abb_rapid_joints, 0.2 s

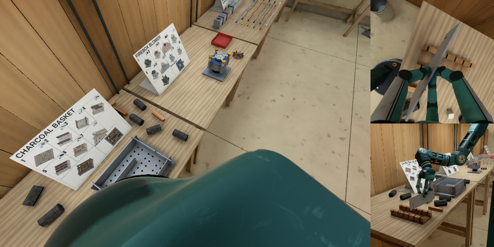R joints -69 30 76 46 -106 67, 160 500 147, -5 34 -94, 99 15 0, 0, tips 0 -11 153, 6 3 152, -6 3 151. Torso joints 830. Base. Camera 80 -45 850, 38 -35 -86, -67 -74 0
MoveAbsJ [-69.4,29.8,75.9,45.9,-106.1,66.6], vmax, fine, tool0;
g_MoveTo 0.0;
Set_thumb [0.0,-11.1,152.9];
Set_index [5.6,3.3,151.6];
Set_middle [-5.7,3.3,150.6];
Set_torso [830.4];
Set_base [0.0,0.0,0.0];

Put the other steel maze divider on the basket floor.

MoveAbsJ [-67.6,27.0,83.0,46.1,-105.1,73.8], vmax, fine, tool0;
g_MoveTo 20.3;
Set_thumb [1.0,15.9,135.0];
Set_index [-15.4,-14.8,132.6];
Set_middle [14.3,-10.7,134.6];
Set_base [0.1,0.0,0.0];
